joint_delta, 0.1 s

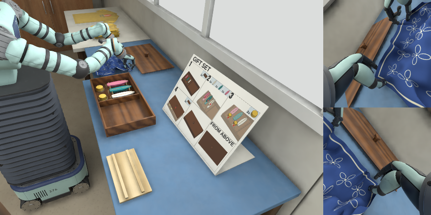R joints 63 11 -42 62 43 -79 65, 633 0 12, 0 1 -100, 99 14 0, 12, tips 13 22 104, 13 56 105, 5 36 62. L joints 44 24 -10 77 59 -83 14, 624 201 13, 0 0 -100, -89 45 0, 18, tips 13 -19 105, 12 -62 106, 5 -36 63. Torso joints 226. Base. Camera 295 -1203 677, 33 71 -62, 91 -41 2

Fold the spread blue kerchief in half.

R501499499495500503498493t500506499i500494499m500500499 L500499500497500502498494t501495499i500507499m500500499 B500500500
